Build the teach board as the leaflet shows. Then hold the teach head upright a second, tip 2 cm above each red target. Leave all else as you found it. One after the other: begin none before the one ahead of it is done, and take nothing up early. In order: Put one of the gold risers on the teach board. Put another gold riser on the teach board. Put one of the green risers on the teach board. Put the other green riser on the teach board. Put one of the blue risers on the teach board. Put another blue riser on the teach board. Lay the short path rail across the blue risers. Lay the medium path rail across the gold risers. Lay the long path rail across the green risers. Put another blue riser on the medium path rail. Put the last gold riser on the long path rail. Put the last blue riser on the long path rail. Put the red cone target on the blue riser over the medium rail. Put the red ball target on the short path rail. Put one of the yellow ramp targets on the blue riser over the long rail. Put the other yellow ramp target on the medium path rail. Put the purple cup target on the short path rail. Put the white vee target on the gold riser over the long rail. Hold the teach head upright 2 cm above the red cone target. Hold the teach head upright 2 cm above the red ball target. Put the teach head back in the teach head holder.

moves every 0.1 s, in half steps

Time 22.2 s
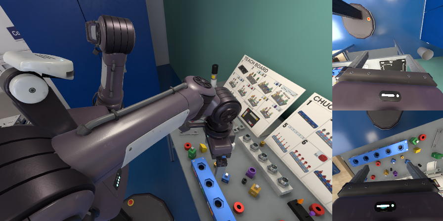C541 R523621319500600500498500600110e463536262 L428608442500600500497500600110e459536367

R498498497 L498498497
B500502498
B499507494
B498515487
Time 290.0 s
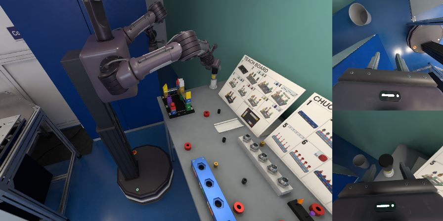C541 R570643505544571555578500437069e511562403 L461650583499600500477499403045e481549518

R514528519500500500497
R516526521
R514526519
R508518511
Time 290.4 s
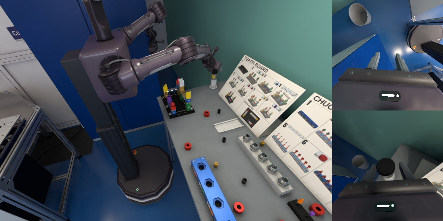C541 R574649510544571555578500437066e510569410 L461650583499600500477500403045e481549518

R504508505
R500502500
hold
hold
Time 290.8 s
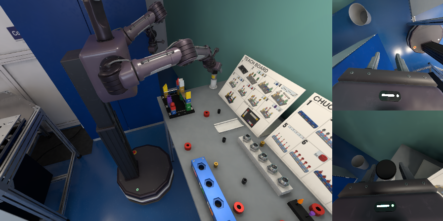C541 R575651511544571555578500437066e509571412 L461650583499600500477500403045e481549518

hold
R497498500500500500488
R496498501500500500460
R496498498502500499460
R498498497502500499460
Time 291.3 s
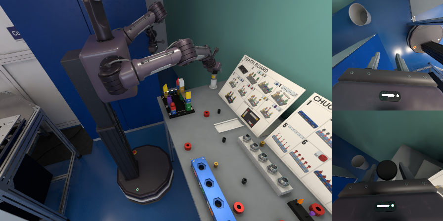C541 R575651512544571555578500437066e509571412 L461650583499600500477499403045e481549518

hold
R498498497500500500460
R498498497500500500460
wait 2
R498494497
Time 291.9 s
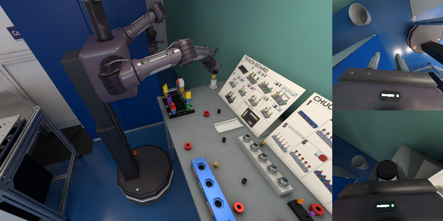C541 R575651511545571555578500437041e509571412 L461650583499600500477500403045e481549518

R496490498
R495482496
R495478496
R496476495
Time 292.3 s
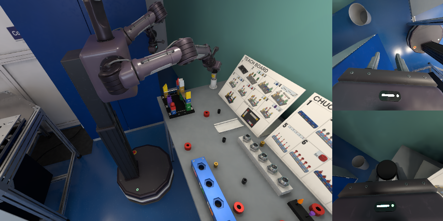C541 R574649512544571555578500437041e509570411 L461650583499600500477499403045e481549518

R496476495
R498484497
hold
hold
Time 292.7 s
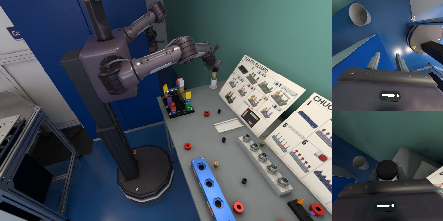C541 R574646511544571555578500437041e509568411 L461650583499600500477500403045e481549518

R498486497
R496476495
R496466495
R496462495
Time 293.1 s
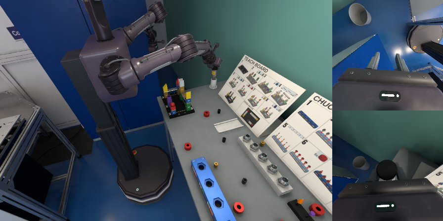C541 R574642511544571555578500437041e509566410 L461650583499600500477499403045e481549518

R499458496
R499458496
R498458497
R496458498
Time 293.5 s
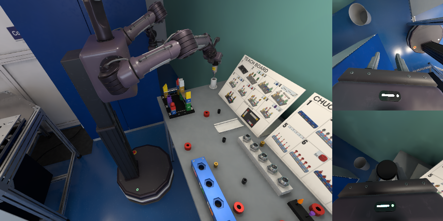C541 R574635511545571555578500437041e509561409 L461650583499600500477499403045e481549518

R496460498
R498464497
R498474497
R499484496
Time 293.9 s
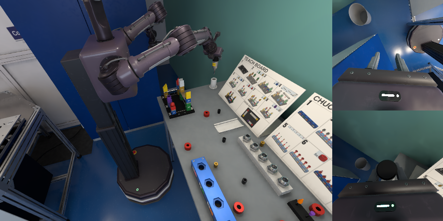C541 R574627512544571555578500437041e508558408 L461650583499600500477499403045e481549518

R499492496
hold
hold
hold
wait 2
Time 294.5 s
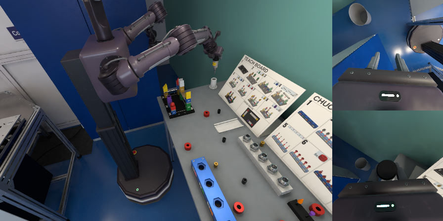C541 R575626512544571555578500437041e508557408 L461650583499600500477500403045e481549518

R495496496
hold
R496496495
hold
hold
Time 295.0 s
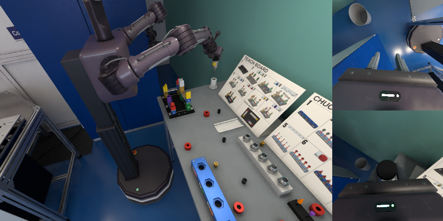C541 R574626511544571555578500437041e508557408 L461650583499600500477499403045e481549518

R488486494500498500500
R474474492500494500500
R455458486500488500500
R440444480501484502500e492458463
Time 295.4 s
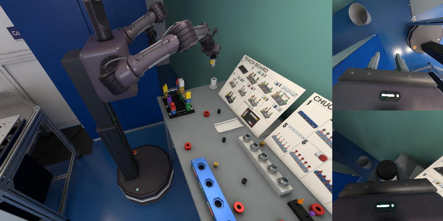C541 R568620510541571558582500442041e508553404 L461650583499600500477499403045e481549518

R434438482501484502500
R434440485500484500500
R431446485500482500500
R427456483500482500500
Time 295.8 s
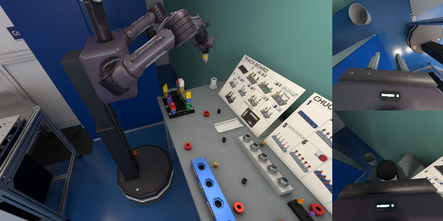C541 R553608507533571563588500453041e505543394 L461650583499600500477499403045e480550517

R424462482500482500500
R418468481500482500500
R414480479500482500500e492480466
R413490478500482503500
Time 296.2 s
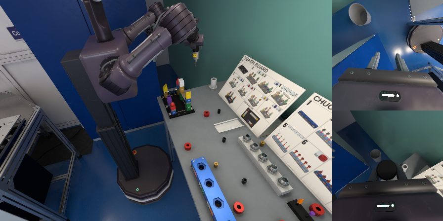C541 R535603503525571566594500465041e503538385 L461650583499600500477499403045e480550518

R414494475500482503500
R414496475500484500500
R412496476500484500500e491490474
R418496477500484500500
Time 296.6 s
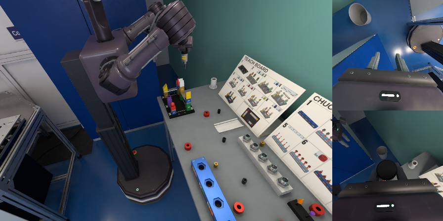C541 R517602498516571569597500477041e501535377 L461650583499600500477499403045e480550518

R434496482500486500500
R455500486500490500500
R469510488500494500500
R474518489501494502500
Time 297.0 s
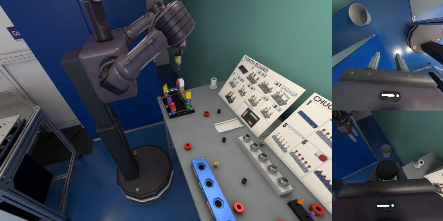C541 R507604496511571570599500484041e500535374 L461650583499600500477499403045e480550518

R483524490
R490524493e505506506
R494518495
R498510497
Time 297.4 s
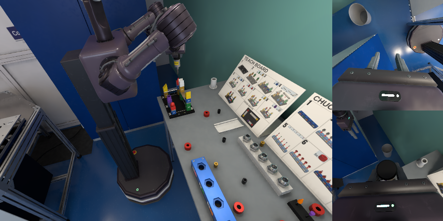C541 R506609495510570570599501485041e501536374 L461650583499600500477500403045e480550518

hold
hold
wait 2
R498498497
R497500500
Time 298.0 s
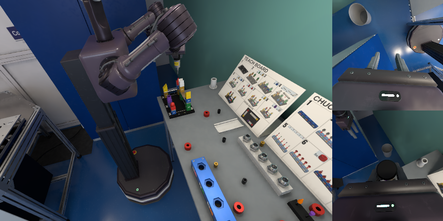C541 R506610495510571570599501485041e501537374 L461650583499600500477500403045e480549518

R498502501
hold
R498500497
R498498497
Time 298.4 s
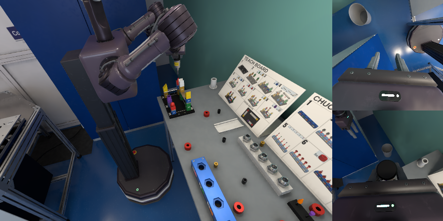C541 R506610495510571570599501485041e502537375 L461650583499600500477499403045e480550518

hold
hold
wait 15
R488490487499496498500
R476484475499492498500
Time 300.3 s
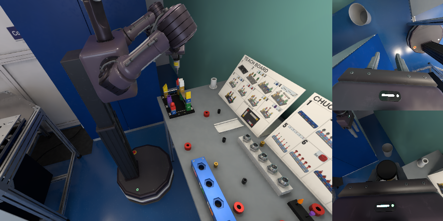C541 R504609494509571570599500487041e501537374 L461650583499600500477499403045e480550518

R463476458500486500500
R450472440500480500500
R453478428502476499500
R464490419502476499500e477514420
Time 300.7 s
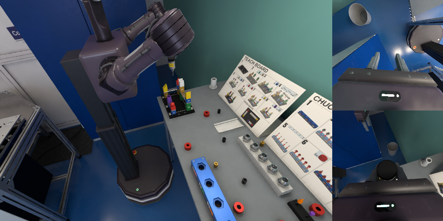C541 R495605481499570571600500502041e498537360 L460650583499600500477499403045e481549518

R476504415500476500500
R482510413498476501500
R485514414498478501500
R487514412500478500500
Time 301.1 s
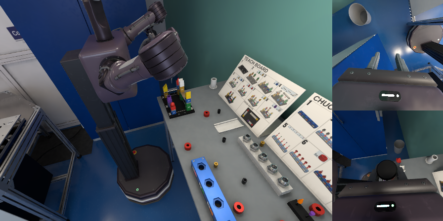C541 R492608462487571570598500519041e491544341 L461650583499600500477499403045e480549518

R488514411500478500500
R488514414500478500500e453538438
R489522428500480500500
R492528446498484501500
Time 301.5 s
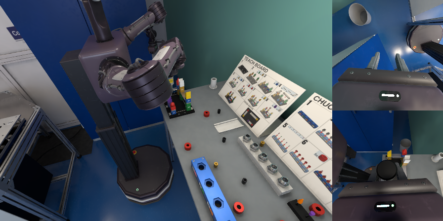C541 R490612446476570567594499534041e482553327 L460650582499600500477500403045e480550518

R495532466
R496532485e506524495
R496532495
R498530497499500498500
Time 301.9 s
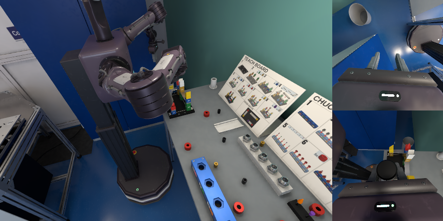C541 R490619443474571566593500536041e482558325 L461650583499600500477500403045e481549518

R498522497
R498512497
R499504498
R499500498
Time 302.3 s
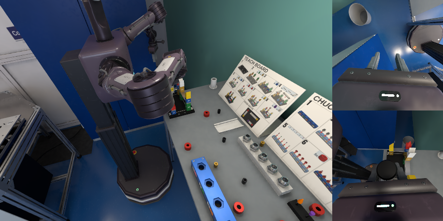C541 R490622443475571566593500536041e483559325 L461650583499600500477500403045e481549518

hold
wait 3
R498498501
hold
hold
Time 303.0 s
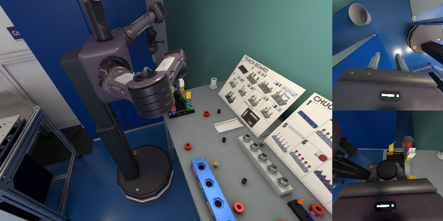C541 R490622443475571566593500536041e483559325 L461650583499600500477500403045e481549518

hold
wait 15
R499488498
R499474498
R499456498
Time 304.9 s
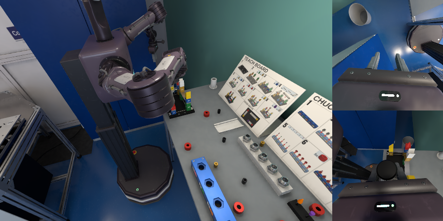C541 R490620443475571566593500536041e482558325 L461650583499600500477500403045e481549518

R500440500
R513430510500504500500
R531432524500510500500
R550458543501518502500e524466535
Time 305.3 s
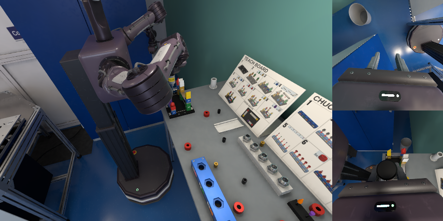C541 R494606446477571566595500532041e482554326 L460650582499600500477500403045e481549518

R565486556503524500500
R571498561502526499500
R571498561502528499500
R573498560502528499500
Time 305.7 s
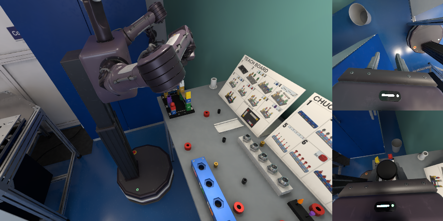C541 R509605459490571570599500514041e491548338 L461650583499600500477500403045e480550518

R573498557502526499500e539478566
R573498557500526500500
R573502557499528498500
R573506557500528497500
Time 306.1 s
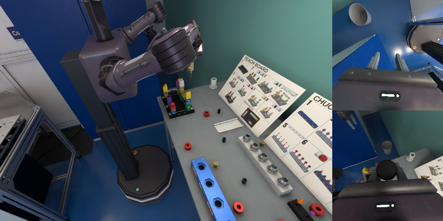C541 R526605473504571570600500494041e499544352 L461650583499600500477500403045e480549518

R572510556502526499500
R571512554502526499500
R573514553500526500500e523502578
R571518551500528500500
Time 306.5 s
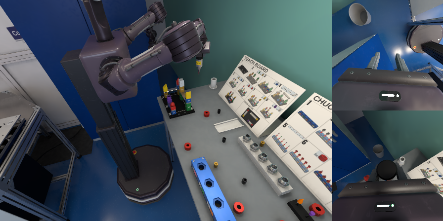C541 R542608486517571568597501475041e505544368 L461650583499600500477500403045e480550518

R570522553500528497500
R570522553500526497500
R570520553500526497500
R570520550502528499500
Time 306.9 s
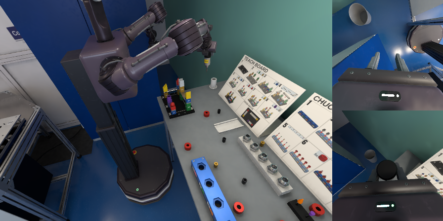C541 R558613499531571563590500456041e509548385 L461650583499600500477500403045e480550518

R570520547500528500500
R568526544499526498500
R560532540500524497500
R538536524
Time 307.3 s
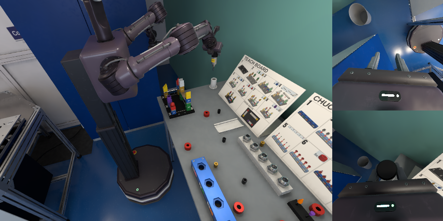C541 R573619510543571556580500440041e508556404 L461650583499600500477500403045e480550517

R516536508500506500500
R504534495
R500532493
R498524494
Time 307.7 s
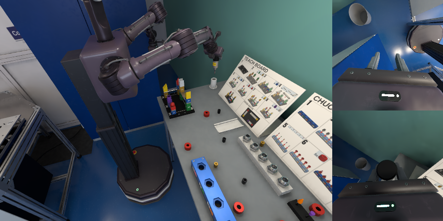C541 R575628512544571555578500437041e509561408 L461650583499600500477500403045e481549517

R498514497
hold
hold
R496496495
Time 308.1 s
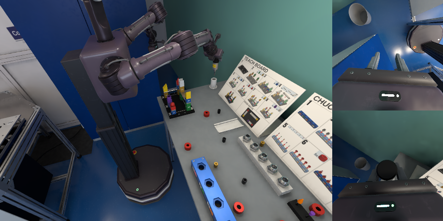C541 R575630512544571555578500438041e509562408 L461650583499600500477499403045e480549518

hold
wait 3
R496496495
hold
hold
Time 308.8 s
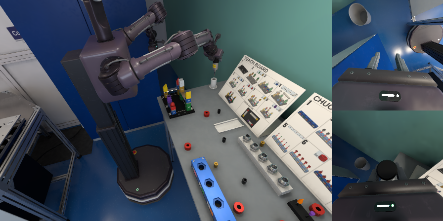C541 R575630512544571555578500437041e509562408 L461650583499600500477499403045e480549517

hold
R496500495
R496504495
R495508494
R495508494
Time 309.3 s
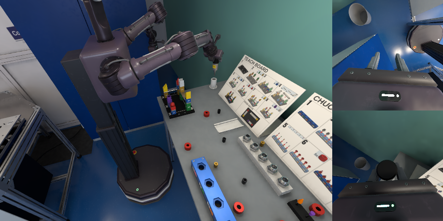C541 R575631511544571555578500437041e509563408 L461650583499600500477499403045e480549517

R495506494
R496506495
R498506497
R496508498
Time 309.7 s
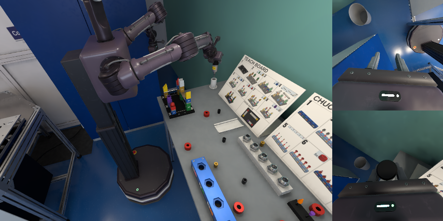C541 R575633511544571555578500438041e510564408 L461650583499600500477500403045e480549517

R495508496
R495508496
R496506495
R496506495
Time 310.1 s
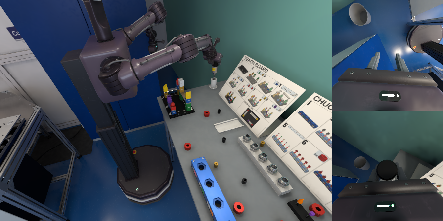C541 R574636511544571555578500437041e510565408 L461650583499600500477499403045e480549517

R499508496
R499508496
R496508495
R495508496
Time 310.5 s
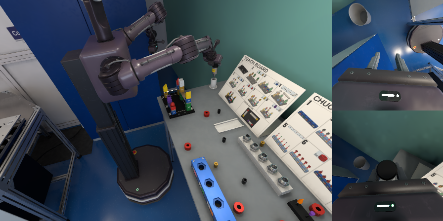C541 R575638511544571555578500437041e510567408 L461650583499600500477499403045e480549517

R498508497
R498506497
R498506497
R496506498
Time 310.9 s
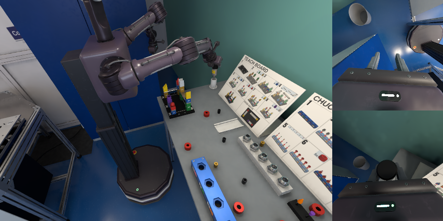C541 R575641511544571555578500437041e510568408 L461650583499600500477500403045e480549517

R498508497
R498508497e497506512
R498508497
R495506496
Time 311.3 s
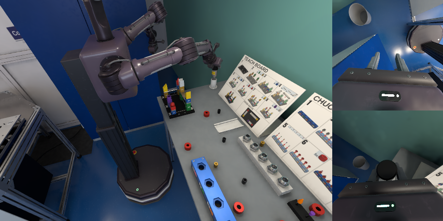C541 R575643511544571555578500438041e510569409 L461650583499600500477500403045e481549518

R495508496
R496508495
R496508495
R498508497
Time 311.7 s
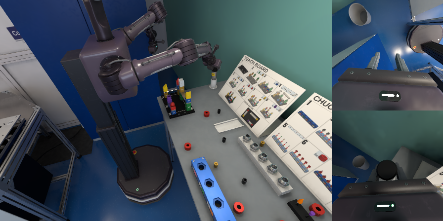C541 R574646511544571555578500438041e510570409 L461650583499600500477499403045e481549518

R498508497
R496508495
R496508495
R499508496
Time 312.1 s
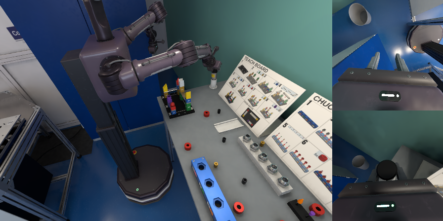C541 R574649511544571555578500437041e510572410 L461650583499600500477499403045e481549518

R498506497
R496504495
R496504495
R498504494
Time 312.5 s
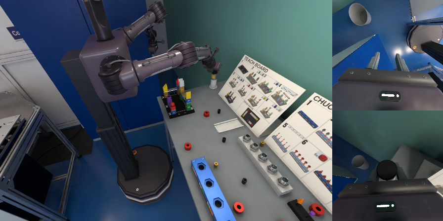C541 R574651511544571555578500438041e510573410 L461650583499600500477500403045e481549518

R496504495
R496506495
R498496497500500500500
hold
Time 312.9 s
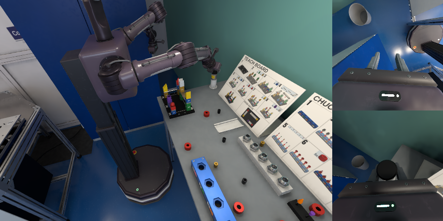C541 R574651511544571555578500438041e510574410 L460650583499600500477500403045e481549518

hold
hold
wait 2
R496496495500500500525
R496498495
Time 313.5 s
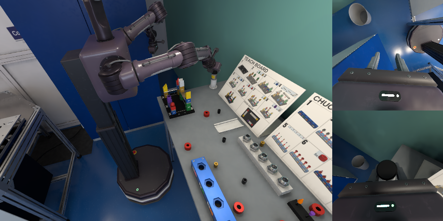C541 R574651511544571555578500438041e510573410 L461650583499600500477499403045e481549518

hold
hold
hold
hold
hold
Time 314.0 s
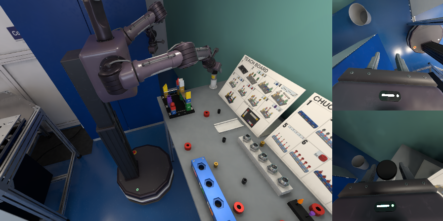C541 R574651511544571555578500438066e510573410 L461650583499600500477500403045e481549518

hold
R494492492
R489484486
R483474478
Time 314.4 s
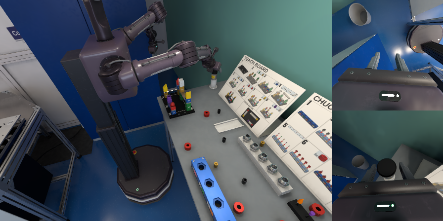C541 R573649509544571555578500437066e511572408 L461650583499600500477499403045e481549518

R478464471
R477460470
R476458468
R470452463
